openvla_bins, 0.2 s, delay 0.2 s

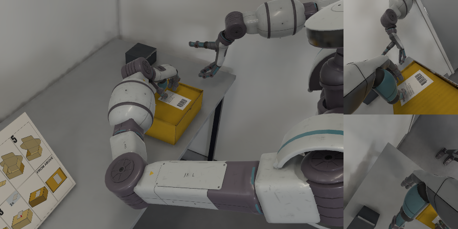R 117 -246 1627, -83 9 55, 37 82 43, 119, tips 21 -14 152, 30 128 154, 6 130 155. L -13 -95 1477, 9 55 83, -60 69 -39, 29, tips 23 -36 152, 30 -86 155, 6 -86 155. Base. Camera 1810, 4 -76 -65

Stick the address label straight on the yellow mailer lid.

128 128 128 128 128 128 255 128 128 128 128 128 128 128 128 128 136 126 130 128 128 128 93 128 130 129 128 128 128 128 128 128 128 128 128
